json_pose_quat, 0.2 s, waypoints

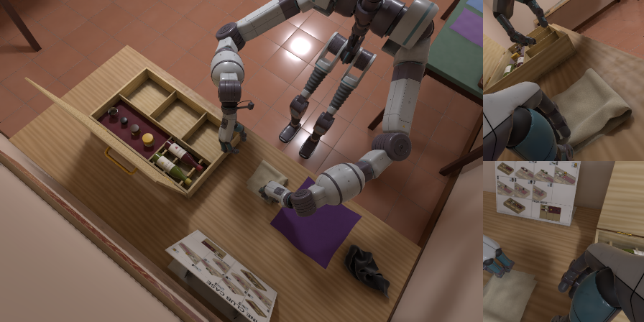R 780 -124 974, -23 43 -87, 96 -2 -26, 39, tips 21 28 153, 30 88 155, 5 88 154. L 845 122 845, 0 0 -100, 2 100 0, 12, tips 22 -44 152, 30 -75 154, 6 -78 154. Base. Camera 1327 168 2197, -37 -18 -91, -59 81 8
{"right": {"position": [0.780, -0.124, 0.974], "rotation": [0.243, -0.711, -0.656, -0.064], "gripper": 0.039, "thumb": [0.021, 0.028, 0.153], "index": [0.030, 0.088, 0.155], "middle": [0.005, 0.088, 0.154]}, "left": {"position": [0.845, 0.122, 0.845], "rotation": [0.000, -0.008, -1.000, 0.000], "gripper": 0.012, "thumb": [0.022, -0.044, 0.152], "index": [0.030, -0.075, 0.154], "middle": [0.006, -0.078, 0.154]}, "base": [0.000, 0.000, 0.000]}

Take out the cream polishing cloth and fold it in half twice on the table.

{"right": {"middle": [0.006, 0.088, 0.154]}, "left": {"gripper": 0.016, "thumb": [0.022, -0.043, 0.152], "index": [0.030, -0.076, 0.154], "middle": [0.006, -0.077, 0.154]}}
